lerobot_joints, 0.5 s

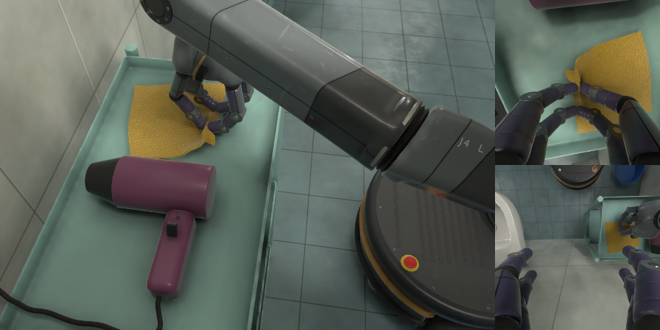R joints 110 13 -94 66 107 -98 -37, 730 -10 1101, 0 0 -100, 0 100 0, 151, tips 22 -87 176, 22 87 176, -22 87 176, -22 -87 176. L joints 51 42 -45 84 -122 96 19, 672 217 821, 9 -1 -100, 98 -15 9, 1, tips 22 12 174, 22 -8 172, -22 -6 172, -22 7 172. Torso joints 571. Camera 538 698 1356, 9 -58 -81, -99 -15 -1
{"right_j1.pos": 109.5, "right_j2.pos": 13.4, "right_j3.pos": -93.9, "right_j4.pos": 65.8, "right_j5.pos": 107.1, "right_j6.pos": -98.3, "right_j7.pos": -37.1, "right_grip.pos": 100, "right_thumb_x.pos": 22.1, "right_thumb_y.pos": -87.4, "right_thumb_z.pos": 176.0, "right_index_x.pos": 22.1, "right_index_y.pos": 87.2, "right_index_z.pos": 176.1, "right_middle_x.pos": -22.1, "right_middle_y.pos": 87.2, "right_middle_z.pos": 176.1, "right_ring_x.pos": -22.1, "right_ring_y.pos": -87.2, "right_ring_z.pos": 176.1, "left_j1.pos": 50.5, "left_j2.pos": 41.9, "left_j3.pos": -45.4, "left_j4.pos": 84.3, "left_j5.pos": -122.0, "left_j6.pos": 96.5, "left_j7.pos": 18.9, "left_grip.pos": 1, "left_thumb_x.pos": 22.0, "left_thumb_y.pos": 12.3, "left_thumb_z.pos": 173.8, "left_index_x.pos": 22.1, "left_index_y.pos": -8.0, "left_index_z.pos": 171.8, "left_middle_x.pos": -22.1, "left_middle_y.pos": -6.3, "left_middle_z.pos": 171.8, "left_ring_x.pos": -22.1, "left_ring_y.pos": 6.7, "left_ring_z.pos": 171.7, "t1.pos": 570.7}

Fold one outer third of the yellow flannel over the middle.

{"right_j1.pos": 109.5, "right_j2.pos": 13.4, "right_j3.pos": -93.9, "right_j4.pos": 65.7, "right_j5.pos": 107.1, "right_j6.pos": -98.3, "right_j7.pos": -37.1, "right_grip.pos": 100, "right_thumb_x.pos": 22.1, "right_thumb_y.pos": -87.4, "right_thumb_z.pos": 176.0, "right_index_x.pos": 22.1, "right_index_y.pos": 87.2, "right_index_z.pos": 176.1, "right_middle_x.pos": -22.1, "right_middle_y.pos": 87.2, "right_middle_z.pos": 176.1, "right_ring_x.pos": -22.1, "right_ring_y.pos": -87.2, "right_ring_z.pos": 176.1, "left_j1.pos": 49.0, "left_j2.pos": 44.6, "left_j3.pos": -45.3, "left_j4.pos": 87.3, "left_j5.pos": -120.1, "left_j6.pos": 95.8, "left_j7.pos": 14.2, "left_grip.pos": 0, "left_thumb_x.pos": 22.0, "left_thumb_y.pos": -6.2, "left_thumb_z.pos": 164.7, "left_index_x.pos": 22.1, "left_index_y.pos": 16.3, "left_index_z.pos": 159.0, "left_middle_x.pos": -22.1, "left_middle_y.pos": 15.9, "left_middle_z.pos": 159.7, "left_ring_x.pos": -22.1, "left_ring_y.pos": -15.8, "left_ring_z.pos": 159.3, "t1.pos": 570.5}
